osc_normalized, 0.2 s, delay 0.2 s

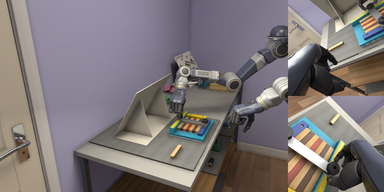R 612 -5 85, 0 0 -100, 26 97 0, 21, tips 15 22 125, 15 72 125, 7 44 74, -10 40 66, -21 39 59. L 374 258 146, 17 -2 -99, -98 14 -17, 26, tips 15 -19 124, 15 -75 125, 7 -44 74, -10 -40 66, -22 -39 59. Base. Camera 617 1178 596, 15 -94 -32, -99 -15 -4

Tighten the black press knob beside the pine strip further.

[0.001, 0.000, 0.002, 0.000, 0.000, 0.000, 0.51, 0.000, 0.000, 0.000, 0.000, 0.000, 0.000, 0.000, 0.000, 0.000, 0.000, 0.000, 0.000, -0.003, -0.003, 0.007, 0.000, 0.000, 0.000, 0.000, 0.000, 0.000, 0.46, 0.000, 0.000, 0.000, 0.000, 0.000, 0.000, 0.000, 0.000, 0.000, 0.000, 0.000, 0.000, 0.000, 0.000, 0.000, 0.000, 0.000, 0.000]
